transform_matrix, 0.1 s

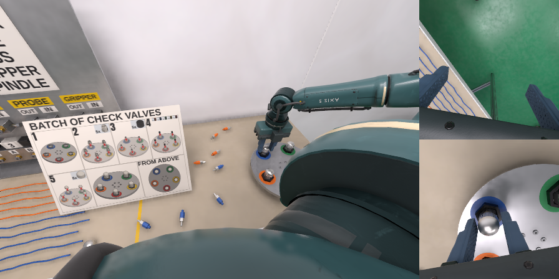R 316 -457 77, 0 0 -100, -45 -89 0, 35. L 237 424 265, 0 0 -100, -42 91 0, 110. Base. Head -34 45. Camera 97 -46 532, 59 -40 -70, -56 -83 0
right matrix: 0.892 -0.451 0.003 0.316 -0.451 -0.892 -0.002 -0.457 0.004 0.000 -1.000 0.077; gripper: 0.035
left matrix: -0.906 -0.422 0.000 0.237 -0.422 0.906 -0.002 0.424 0.001 -0.002 -1.000 0.265; gripper: 0.110
base: 0.000 0.000 0.000
head: -0.599 0.780

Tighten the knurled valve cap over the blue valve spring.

right matrix: 1.000 0.003 0.003 0.316 0.003 -1.000 0.000 -0.457 0.003 0.000 -1.000 0.077
